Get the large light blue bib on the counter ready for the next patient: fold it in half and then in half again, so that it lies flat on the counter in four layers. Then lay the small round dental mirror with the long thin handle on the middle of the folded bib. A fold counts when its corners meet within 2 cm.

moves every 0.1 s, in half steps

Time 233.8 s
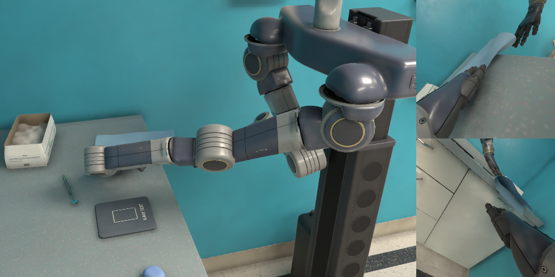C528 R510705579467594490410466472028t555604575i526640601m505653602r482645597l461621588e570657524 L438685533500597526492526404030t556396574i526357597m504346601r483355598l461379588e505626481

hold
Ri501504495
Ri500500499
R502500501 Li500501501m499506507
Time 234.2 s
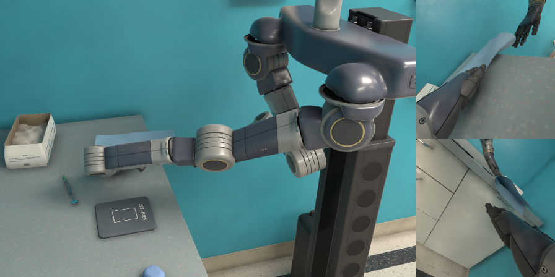C528 R510705580467594490410466472028t555604575i526641600m505653602r482645597l460621588e570657524 L438685533500596526492526404030t556396574i527357597m504346601r483355598l461379588e505626481

Ri500499500
Ri501504495 Lm499507507
hold
Li500501500
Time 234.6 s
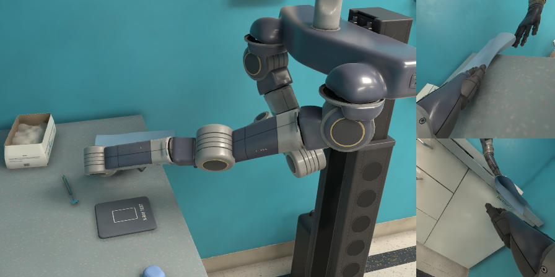C528 R510705580467594490410466472028t555604575i526640601m505653602r482645597l460621588e570657524 L438685533500596526492526404030t556396574i527357598m504346601r483355598l461379588e505626481

L503506499
R499500497i500503496 Lm500507507
R482498485500504500500i500499500
R460494470500510500500i500503496
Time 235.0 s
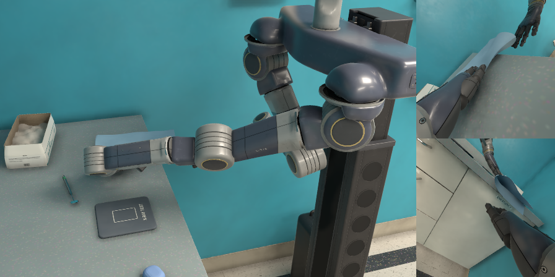C528 R508705578467594490410466473028t555604575i526640601m505653602r482645597l460621588e570656523 L438685533500596526492526404030t556396574i527357597m504346601r483355598l461379588e505625480

R442492455502514501500
R432490447502514501500
R434484448500514500500e504468465 Lm500507508
R444476456499512502500i500499500e501470468 Li500499500l500501501
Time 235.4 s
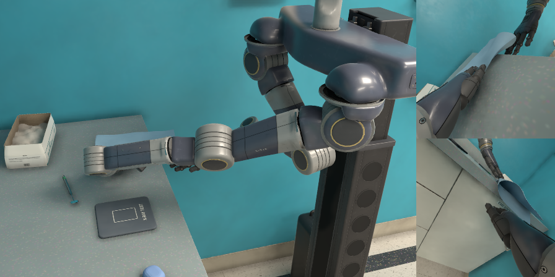C528 R494703568467594494407467482028t555604575i526641600m505653602r482645597l460621588e572649515 L438685533500596526492526404030t556396574i527357597m504346601r483355598l461379588e505625480

R464452472499508502500i500503496e502476477 Ll499498497
R481430487499504502500e506482485 Lm499508508
R489422496e503492492
R487424495500500500500e501500498 Lm499508509
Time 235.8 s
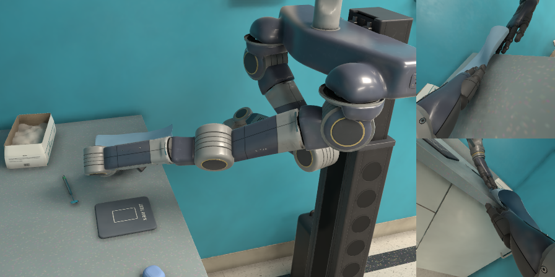C528 R488689564466594495407466486028t555604575i526641601m505653602r482645597l460621588e573645512 L438685533500596526492526404030t556396574i527356597m504346601r483355598l460379588e505625480

R469438491500502500500i500499500e495510507
R452454485501504498500i501503496e489520513
R446472480500508494500e484518509
R444484477502514490500e478512501 Lm499509508
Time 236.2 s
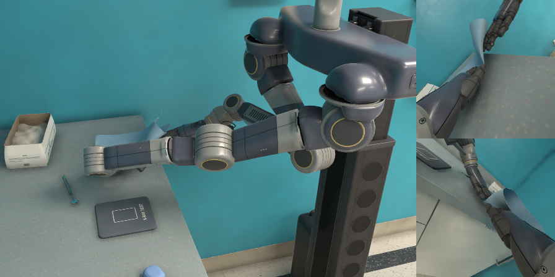C528 R479679561469595496406469489028t555604575i526640601m505653602r482645597l460621588e571648513 L438685533500596527492526404030t556396574i527356597m504346602r483355598l460379588e505625480

R449480481501514492500e470516500
R454472492e464530512
R457476507500502500500i500499500e455544530 Lm500508508
R456486520i500503496e451554546
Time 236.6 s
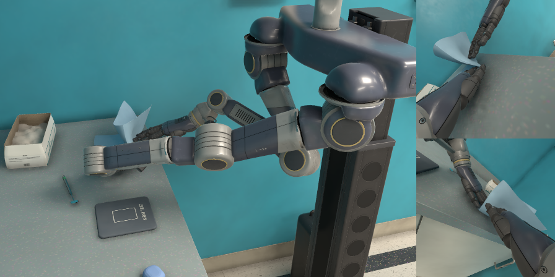C528 R468674559473596499404473495028t555604575i527640601m505653603r482645597l460621588e563655516 L438685533500596527492527404030t556396574i527356597m504347602r483355598l460379588e505625480

R459496530501500498500i500503496e457558565
R466504534500500496500l500499500e467558584
R475508540499500491500e471556600 Li500501500m500508509l500501501
R480510542500500487500l500502497e471548609 Ll500498497
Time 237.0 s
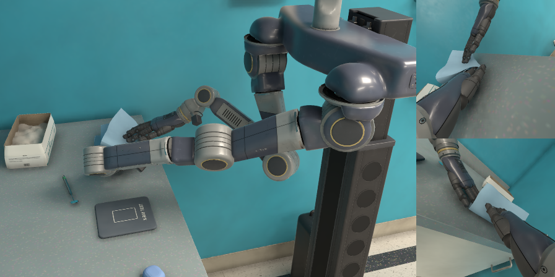C528 R460674567477597499403477495028t555604575i526640601m505653602r482645597l461619590e554667535 L438685533500596527492526404030t556396574i527356597m504347602r483355598l460380588e505625480

R485518535500500489500e479528575
R492526523500500494500
R498532512l499503496
R499534504i500503495
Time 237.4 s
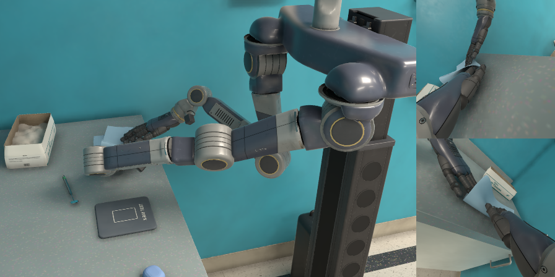C528 R458680572482598499402482495028t555604575i527641600m505653602r482645597l461621588e551670543 L438685533500596527492527404030t556396574i527357596m504346602r483355598l461379588e505625480

R502524501i500500499l499503496 Li500500501
Ri500500498m499500500l499503495
Ri500500498l499500498
Ri500500497
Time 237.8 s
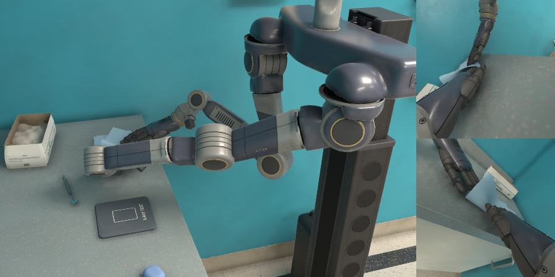C528 R458682572481598499402481495030t555604575i527643598m505654601r482645597l460622587e552670541 L438685533500596527492526404030t556396574i526356597m504346602r483355598l461379588e505625480

Rl500499500
Ri500501495m498498502l500500499 Lm500509509
Ri500501499l499503495 Li501501501
Ri500500502m498497503l499504494
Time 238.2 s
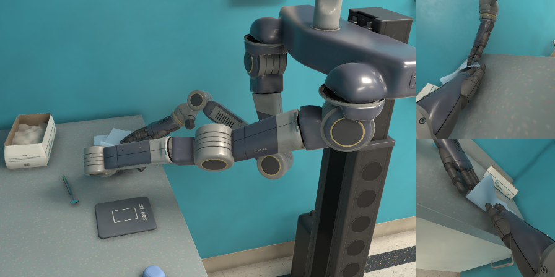C528 R458682573481598500402481495031t555604575i527644593m504654600r482645597l461621588e552670541 L438685533500596527492526404030t556396574i526357597m504346602r483355598l461379588e505625480

Rm499498503l499503493
R501502498498502499500i500499503m499497504l500501496 Li501500500
R498500499499500502500i500500501l500500499
R494502504500496500500l500500501
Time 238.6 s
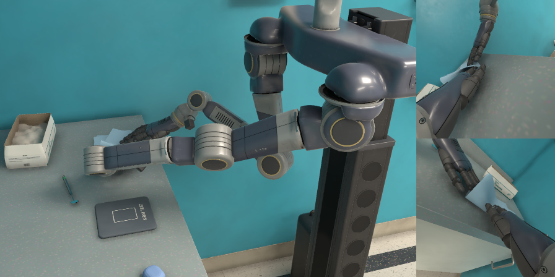C528 R457682572480598499402480495030t555604575i527644597m504654601r482645597l460623583e552670541 L438685533500596527492527404030t556396574i527357597m504347602r483355598l461379588e505625480

R489502507501492498500m499497504 Lm501509509
R484502509499490497500r500499501l500499502
R481502510499488497500 Ll500501501
R481502510499490497500 Ll499498497
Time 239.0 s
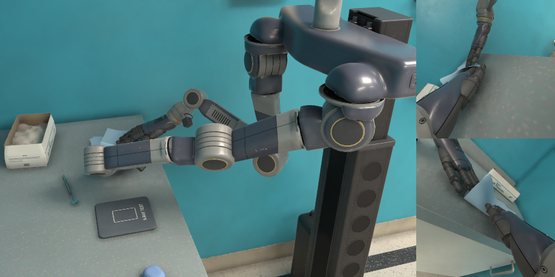C528 R454682574480598498403480488030t555604575i527644597m504654602r482645598l460623585e549672550 L438684533500596527493526404030t556396574i527356597m505347602r483355598l461380588e505625480

R485502507501492498500
R492502504m499497502 Lm500509508
Li501501500
R503502499499500497500
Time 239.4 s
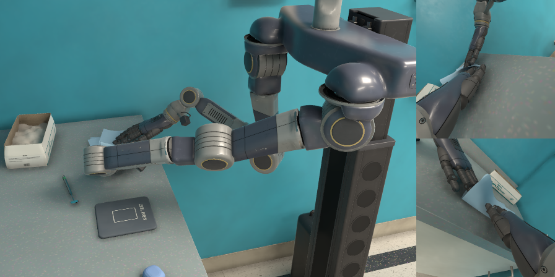C528 R451682575480598497403480484030t555604575i527644597m504653602r482645598l460623585e548673555 L438685533500596527493527404030t556396574i527357597m505347602r483355598l460379588e505625480

R503502499 Lm500508509
hold
R501498498
R501488498
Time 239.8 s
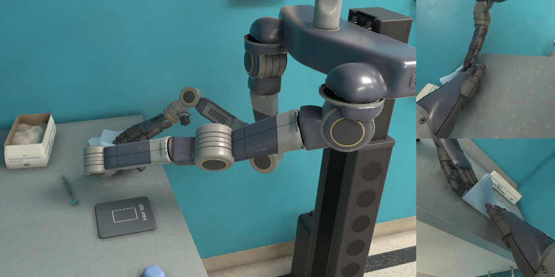C528 R451682575481598497403480484030t555604575i527644597m504653602r482645598l460623585e548673555 L438685533500596527492527404030t556396574i527357596m505347602r483355598l460379588e505625480

R497478501501496498500
R489476502500490500500m500500501 Li500500501
R482480502500488500500m501502499
R478488502498484499500m501502498 Lm499509509
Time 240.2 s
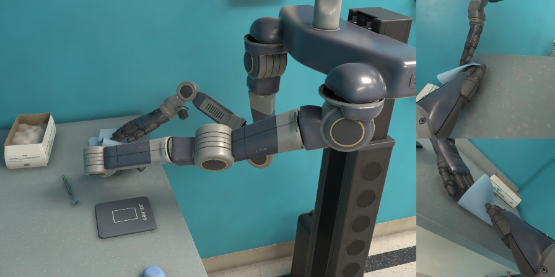C528 R449678576481598496404481478029t555604575i527644597m504652603r482645598l460623585e544673566 L438685533500596527492527404030t556396574i527357597m505347602r483355598l460379588e505625480

R477496504500484500500
R486498503500490500500
Ll500501501
Lm500508508l500498497
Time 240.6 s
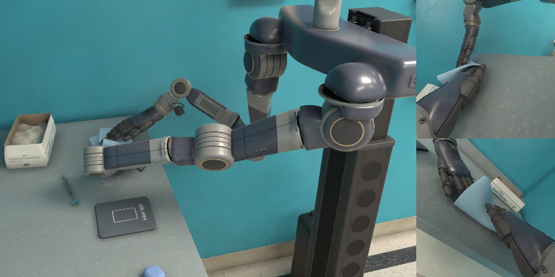C528 R445677576482598494406481470030t555604575i527644597m504653602r482644598l460623585e541672574 L438685533500596527492527404029t556396574i527357597m504347602r483355598l460380588e505625480

hold
Lm500508508
R492500499500494500500
R478502501500484500500e477494532
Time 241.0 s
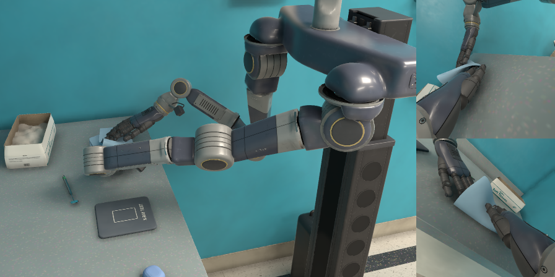C528 R445677576482598494407481469030t555604575i527644597m504653602r482644598l460623585e541672575 L438685533500596527492527404030t556396574i527357597m504347602r483355598l461379588e505625480

R470504502499478502500e471490545
R468502501499478502500e469486548 Lm500508508
R478500501500484500500 Li499500499
hold
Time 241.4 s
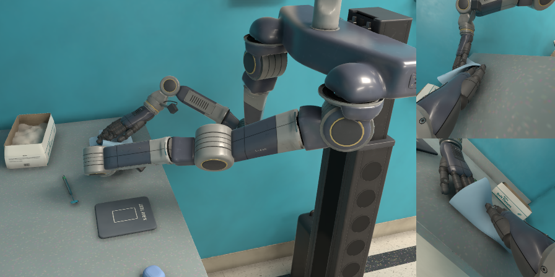C528 R438678577483598491413481455030t555604575i527644597m505653602r482644598l460623585e535669584 L438685533500596527492527404030t556396574i527357597m505347602r483355598l461379588e505626480

hold
hold
hold
R508480501499504502500 Li500500501
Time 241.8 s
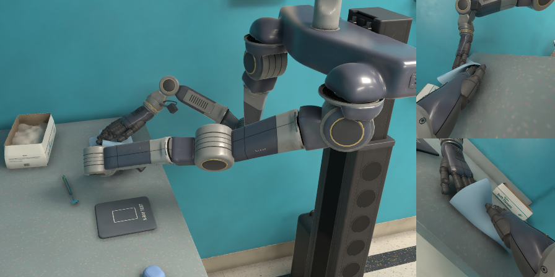C528 R438678577483598491413481455030t555604575i527644597m505653602r482644598l460623585e535669584 L438685533500596527492527404030t556396574i526357596m504347602r483355598l461379588e505626480

R516458504499506502500
R525452507501508503500
R535458509499512502500
R551476512500518500500
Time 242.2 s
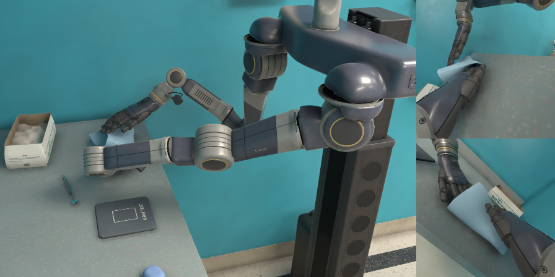C528 R443669578481598492410479461030t555604575i527644597m505653602r482644598l460623585e536670583 L438685533500596527492527404030t556396574i526357597m504347602r483355598l461379588e505626480

R561496514500520500500
R559506513500520500500
R549508512500516500500 Ll500501501
R530506507501508498500 Ll499498497
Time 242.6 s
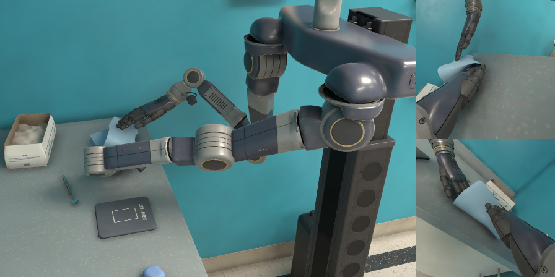C528 R455669581479598495406478474030t555604575i527644597m505653602r482644598l460623585e543673568 L438685533500596527492527404030t556396574i526357597m504347602r483355598l461380588e505626480

hold
hold
R501498498500500500500
R501498498
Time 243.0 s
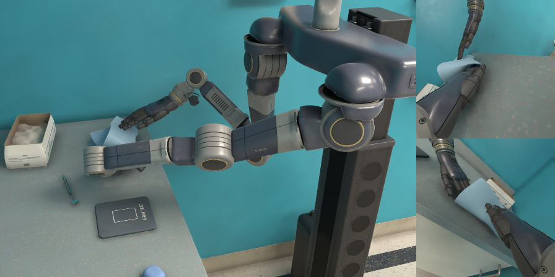C528 R456670582480598495405479475030t555604575i527644597m505653602r482644598l460623585e544673567 L438685533500596527492527404030t556396574i526357597m504347602r483355598l460379588e505625480

hold
hold
R506478502 Ll500498497
R515458506
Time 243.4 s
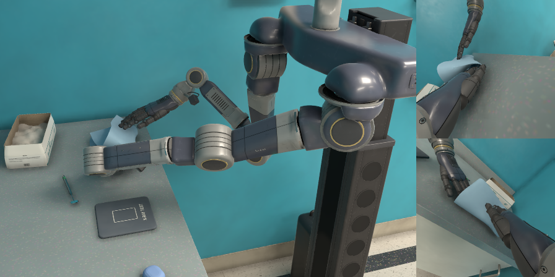C528 R456668582480598495405479475030t555604575i527644597m505653602r482644598l460623585e543673569 L438685533500596527492527404030t556396574i526357597m504347602r483355598l460379588e505626480

R533464510
R548482515499500502500
R557498519
R561512520499500502500
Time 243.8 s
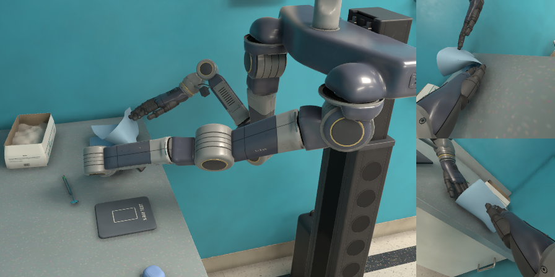C528 R466663586479598495406478476030t555604575i527644597m505653602r482644598l460623585e544673566 L438685533500596527492527404030t556396574i526357597m504347602r483355598l461379588e505626480

R549528516
R533540510
R517546506e511496453
R508544503
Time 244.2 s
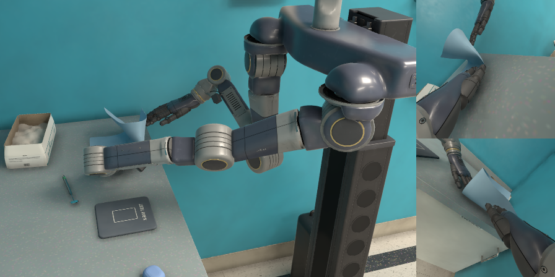C528 R473671588478597494406477476030t555604575i527644597m505653602r482644598l460623585e546673553 L438685533500596527492527404030t556396574i526357597m504347602r483355598l461379588e505625480

R503526499
hold
hold
R503498499
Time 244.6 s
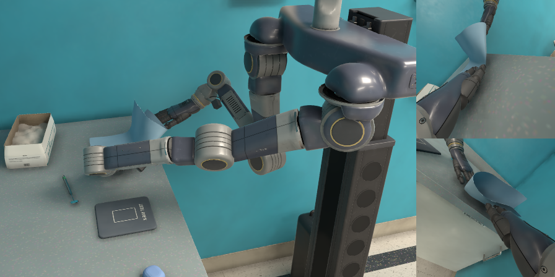C528 R473675589478597495406478476030t555604575i527644597m505653602r482644598l460623585e547672551 L438685533500596527492527404030t556396574i526357597m504347602r483355598l461379588e505625480

hold
hold
Lm501508509
hold
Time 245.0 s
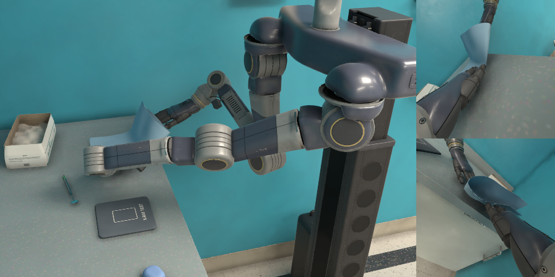C528 R473675588478597495406478476030t555604575i527644597m505653602r482644598l460623585e547672551 L438685533500596527492527404030t556396574i526357597m504347602r483355598l461379588e505625480

hold
R490490486500502500500 L507508498
R478482473 L506512500
R470482465500504500500
